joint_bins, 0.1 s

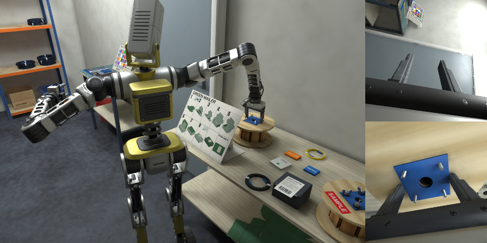R joints 51 136 -109 105 110 -33 22, 21 -622 934, 7 -13 -99, 91 41 1, 88. L joints -52 57 47 120 -26 20 4, 419 394 1129, 91 -41 0, 0 0 100, 50. Torso joints 479. Base. Camera -1119 223 1620, 84 -29 -46, -34 -94 -2

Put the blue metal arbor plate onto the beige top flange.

128 128 128 128 128 128 128 236 128 128 128 128 128 128 128 116 128 128 128 128
